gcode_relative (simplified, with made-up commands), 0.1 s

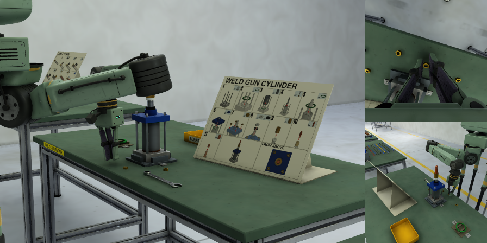R 541 94 33, 6 -6 -100, -27 96 -7, 13. Base. Camera -196 -1355 408, 56 81 -17, 82 -57 0

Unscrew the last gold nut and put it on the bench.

G91 G1 X-0.3 Y0.2 Z-3.5 A0.0 B0.0 C0.0 S9.1
